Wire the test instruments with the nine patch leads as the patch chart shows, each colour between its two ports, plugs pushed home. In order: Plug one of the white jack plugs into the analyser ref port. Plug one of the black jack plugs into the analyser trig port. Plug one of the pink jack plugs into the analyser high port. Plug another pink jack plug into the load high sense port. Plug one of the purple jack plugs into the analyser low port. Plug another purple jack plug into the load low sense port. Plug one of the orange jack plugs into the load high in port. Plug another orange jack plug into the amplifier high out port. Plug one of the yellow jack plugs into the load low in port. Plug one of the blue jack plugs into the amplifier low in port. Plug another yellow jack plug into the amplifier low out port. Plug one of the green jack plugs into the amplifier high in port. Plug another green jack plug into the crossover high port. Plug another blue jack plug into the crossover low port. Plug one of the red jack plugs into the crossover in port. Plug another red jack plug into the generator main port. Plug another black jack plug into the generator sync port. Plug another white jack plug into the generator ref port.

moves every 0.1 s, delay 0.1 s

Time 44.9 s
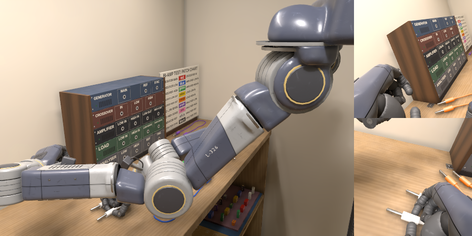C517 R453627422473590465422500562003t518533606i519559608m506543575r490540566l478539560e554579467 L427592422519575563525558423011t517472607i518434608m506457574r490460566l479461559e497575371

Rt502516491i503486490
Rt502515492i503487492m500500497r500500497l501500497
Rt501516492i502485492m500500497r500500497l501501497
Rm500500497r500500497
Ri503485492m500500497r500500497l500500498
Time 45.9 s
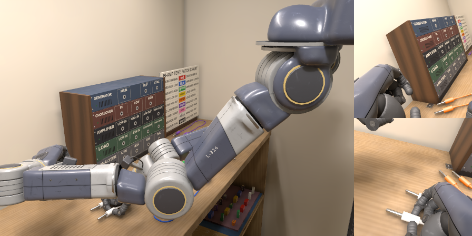C517 R453626422473590466422500562000t517535606i519557607m506543566r490540558l479540553e554579467 L428593424519575563525558423011t517472607i518434608m506457574r490460566l479461559e498576371

R518476523495509499500t501507496i501492496m500501498 L524513539
R522485529492512498500r499501499l500501499 L526514543
R524494532491514498500t501509495i502491495m500502499 L527515543
R525498533491515498500t501511494i502489494r499502499 L526515542
R525499533491515497500t502513493i503488493 L525515542
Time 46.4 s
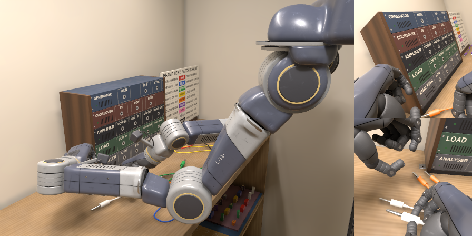C517 R462616435468587462434509575001t518534606i518557607m506544563r490541556l478541551e563585474 L441601445519576563525558422011t517472607i518434608m506457574r490460566l479461559e509585379

R525499532491514497500t502515492i503486492 L525515542500499500500
R525499532491514497500t502516491i503485491e524511506 L525514539
R525499533491515497500e523509504 L520510531
R524499532491515498500e523508500 L514507522
R522499533491515498500e520507499 L508504511
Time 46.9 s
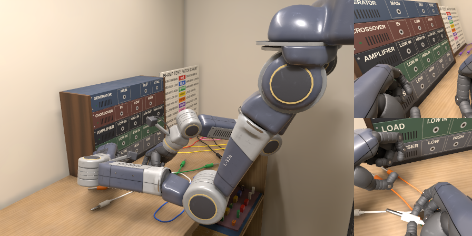C517 R475616453461581457459527587002t518535606i519557607m506545562r490543556l478542551e577592477 L453609466519576563525558422011t517472607i518434608m506457574r490460566l479461559e518589385

R520499534491515497500t502515492i502486492
R515499535491515497500t501510495i501490495
R510499537491514497500t501507497i501493497r500501499
R508499538491514497500 L501499500
R507499539491515498500i501493496
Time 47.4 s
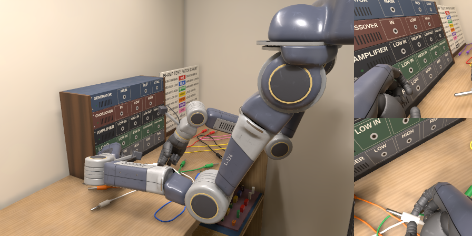C517 R484615472452575455486544589002t518534606i518557608m506545562r490543556l478542551e586594476 L455610469519576563525558423011t517472607i518434608m506457574r490460566l479461559e519589385

R507499539491515498500
R507498539491515497500
R507498538491515497500
R507499538491514497500
R507499539491515498500
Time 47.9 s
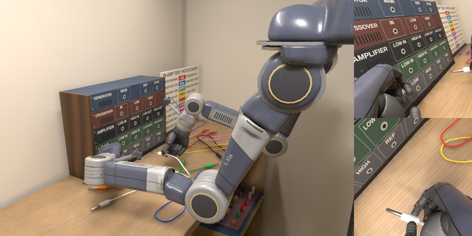C517 R487614494443570457513559579002t518534606i518557608m506545562r490543555l478542551e584593479 L455610469519576563525558423011t517472607i518434608m506457574r490460566l479461559e519589385

R507499538492515498500
R504500535493513498500e491492516
R500502530494510498500
R493505523496507499500
R487507516
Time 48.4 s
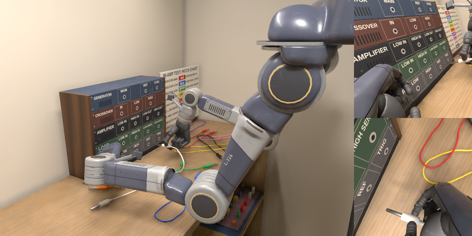C517 R489615515435566462534569563002t518534606i518557608m506545562r490543555l478542551e580590486 L455610469519576563525558423011t517472607i518434608m506457574r490460566l479461559e519589385

R485508511t501508496
R486508508t501510495i502491495
R492504504500500500500t501512493i502489493
Rt501511494i502490494
Rt501509496i502492495
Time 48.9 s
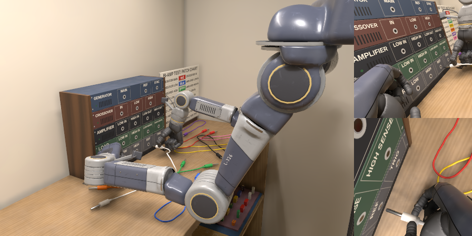C517 R482619521435566463536570561002t518534606i518557608m506545562r490543555l478542551e574586490 L455610469519576563525558423011t517472607i518434608m506457574r490460566l479461559e519590385

Rt501507497i502493497
hold
Ri501493496
L500500499
hold
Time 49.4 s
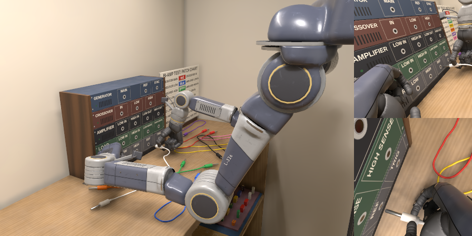C517 R482619521435566463536570561002t518534606i520557608m506545562r490543555l478542551e574586490 L455610469519576563525558423011t517472607i518434608m506457574r490460566l479461559e519590385

L500499499
hold
L501499499
hold
R500499501
R498499502
R497499503
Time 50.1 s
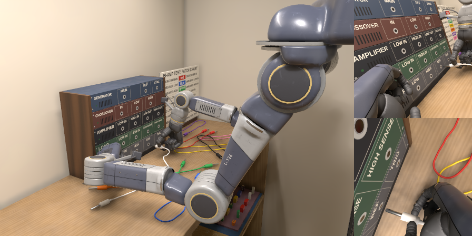C517 R481619521435566463536570561002t518534606i519557608m506545562r490543555l478542551e574586490 L455610469519576563525558423011t517472607i518434608m506457574r490460566l479461559e519589385

R497499503
R497499503
R497499502
R497498501
R498499500501501501500
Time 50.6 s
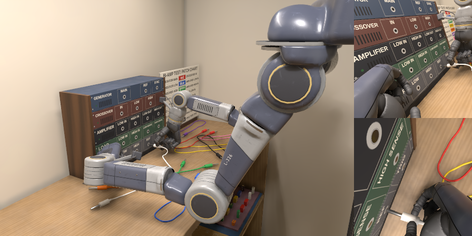C517 R479619523435566463536570561002t518534606i519557608m506545562r490543555l478542551e572584491 L455610469519576563525558423011t517472607i518434608m506457574r490460566l479461559e519589385

R498499500501503502500
R498499500502504504500
R497499501503505505500
R497499501503505504500
R497499501502505504500
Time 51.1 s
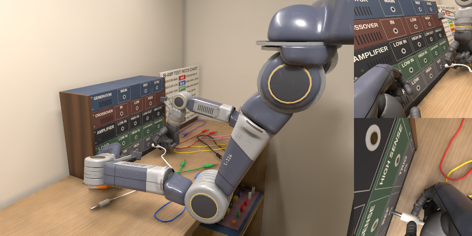C517 R477619524429563469536570561002t518534606i519557608m506545562r490543555l478542551e573585490 L455610469519576563525558423011t517472607i518434608m506457574r490460566l479461559e519589385

R498499501502504504500t501509496i501491495
Rt502511495i502490494
Rt502512494i502488493
Rt502514493i502487492
Rt502515491i501485490
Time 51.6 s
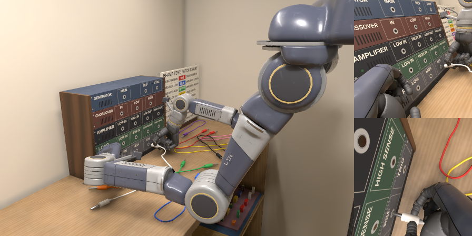C517 R477619524425561474536571561002t518534606i520558608m506545562r490543555l478542551e574587488 L455610469519576563525558423011t517472607i518434608m506457574r490460566l479461559e519589385

R497497501t502516491i501484489
R493497503
R490497504t503516491
R490498505
R489497506
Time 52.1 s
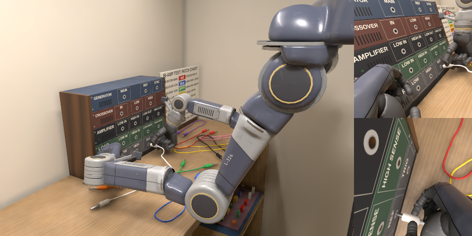C517 R475619525425561474537570561002t517535605i519558607m506545562r490543555l478542551e573585489 L455610469519576563525558423011t517472607i518434608m506457574r490460566l479461559e519589385

R488497507
R487497508
R489497507
R492497505
hold
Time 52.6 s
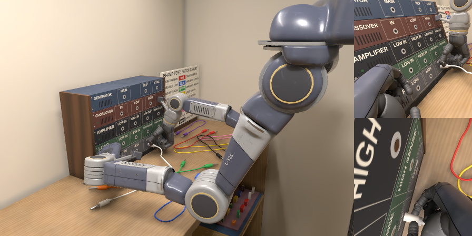C517 R472619527426561474537570561002t515535605i519558607m506545562r490543555l478542551e569583491 L455610469519576563525558423011t517472607i518434608m506457574r490460566l479461559e519589385

hold
hold
R495497504
R498497502t503512495i502487493
Rt501504498i501495498
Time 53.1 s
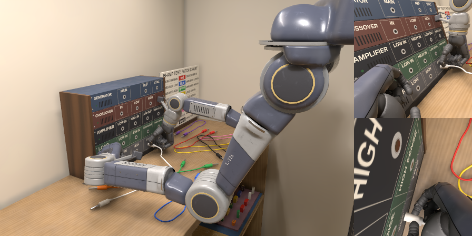C517 R471619527425561474537570561001t515535605i519558607m506545562r490543555l478542551e569583491 L455610469519576563525558423011t517472607i518434608m506457574r490460566l479461559e518589386

Rt500499500i499500500
Rt500498500i496501499
Rt501496500i499502499
Rt500495501i499504499
Rt501494501i499506499m500499505r500498504l500499504
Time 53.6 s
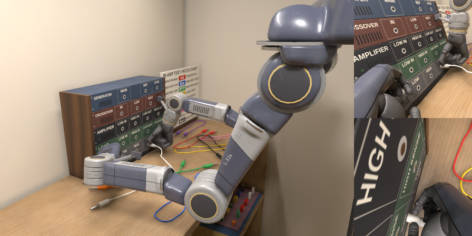C517 R470618528425561474536570561005t515533605i519560608m506545562r490543555l478542551e569583491 L454610469519576563525558423011t517472607i518434608m506457574r490460566l479461559e519589385

Rt502497501i499505500m500498507r501496505l500499503
Rt502499501m500498507r500499505l501498506
Ri500500501m500500506r500500503l500500503
R502499500m500500502r500500502l500500503
R509492503m500500503r500500502l500500502
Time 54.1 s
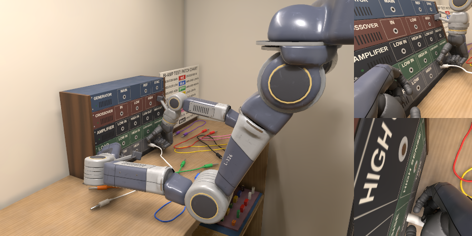C517 R470618528425561474536570561011t517528606i518566607m506543569r490541561l478540556e569583491 L455610469519576563525558423011t517472607i518434608m506457574r490460566l479461559e519589385

R517485506501498501500m500500504r500500502
R520483506503493502500m500500503r500500502
R520486504505487503500r500500502l501500501
R518487502506484504500r500500502
R517489501506484504500
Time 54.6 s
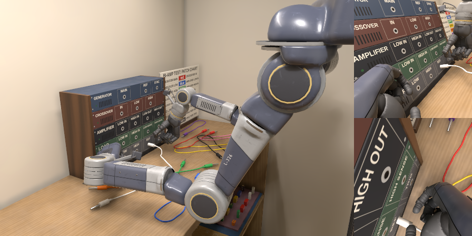C517 R479612530426560469527569568011t517528606i518565608m506543574r490541564l478540558e575586491 L455610469519576563525558423011t517472607i518434608m506457574r490460566l479461559e519589385

R516489501506484504500r500499501l500499501e515504504
R516489501505484504500
R517489501505484504500
R516489500506484504500
R516489500506484504500
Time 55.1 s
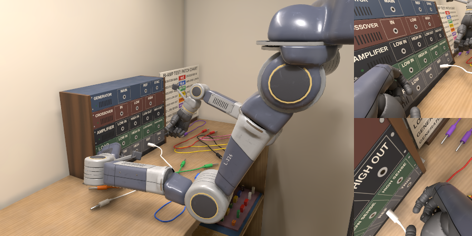C517 R487606530433559455502562578011t517528606i518565608m506543574r490540566l479539560e583589492 L455610469519576563525558423011t517472607i518434608m506457574r490460566l479461559e519589385

R517491500506484504500
R517495501506484504500
R517498501506484503500
R518501500506484504500
R519503500506484504500
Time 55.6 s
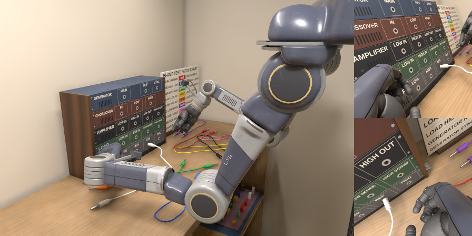C517 R497602530446561442470551581011t517528606i518565608m506543574r490540566l478539560e589590492 L455610469519576563525558423011t517472607i518434608m506457574r490460566l479461559e519589385

R519504500506484504500
R518504500506484504500
R518504500506484504500
R518504500506484504500
R518504499506484503500
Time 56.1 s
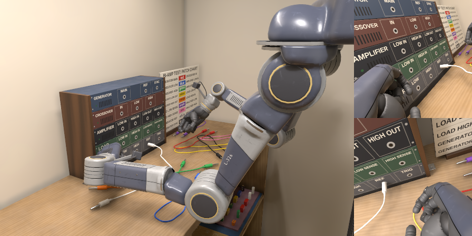C517 R508605531460564435443538573011t517528606i518565608m506543574r490540566l478539560e593591491 L455610469519576563525558423011t517472607i518434608m506457574r490460566l479461559e519589385

R518503499506484503500
R519503500506484504500
R518503500506484504500
R518503499506484504500
R518503499506483504500
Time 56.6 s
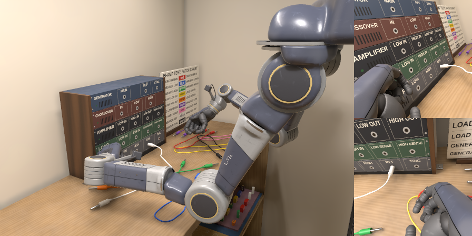C517 R518607531474569433423527557011t517528606i518565608m506543574r490540566l478539560e596591493 L455610469519576563525558423011t517472607i518434608m506457574r490460566l479461559e519589385

R518504499506484503500
R518503499506484503500
R518503498506484504500
R519503499506484504500
R519503499506484504500
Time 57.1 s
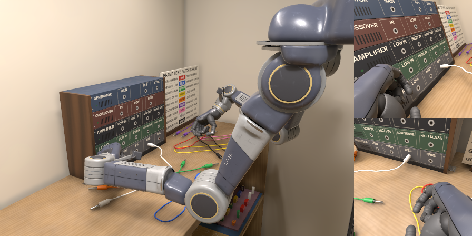C517 R529610531492577436406514530011t517528606i518565608m506543574r490540566l478539560e598590495 L455610469519576563525558423011t517472607i518434608m506457574r490460566l479461559e519589385

R518503498506484504500e506496507
R518503498506484503500e507496507
R519503499506484503500
R518504498506484504500
R518504498506484504500
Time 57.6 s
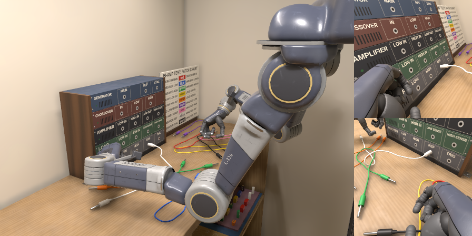C517 R540612531505583445400506500011t517528606i518565608m506543574r490540566l478539560e601589498 L455610469519576563525558423011t517472607i518434608m506457574r490460566l479461559e519589385

R518503498505484503500
R518502498505485503500
R514502498505488503500
R510502499503492502500
R505500499501496501500
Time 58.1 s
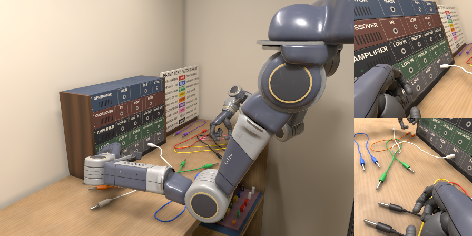C517 R549615531512589457404500473011t517528606i518565608m506543574r490540566l478539560e604588499 L455610469519576563525558423011t517472607i518434608m506457574r490460566l479461559e519589385

hold
R500499499
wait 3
R500500498
hold
R500499498
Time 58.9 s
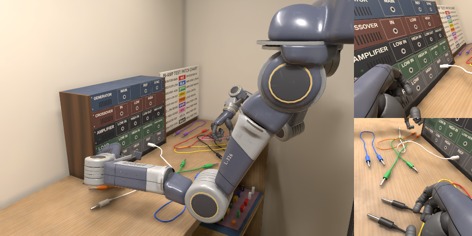C517 R550615531513590458405500469011t517528606i518565608m506543574r490540566l478539560e604588499 L455610469519576563525558423011t517472607i518434608m506457574r490460566l479461559e519589385

hold
hold
hold
R504505493
R507511486501501500500
R509515480
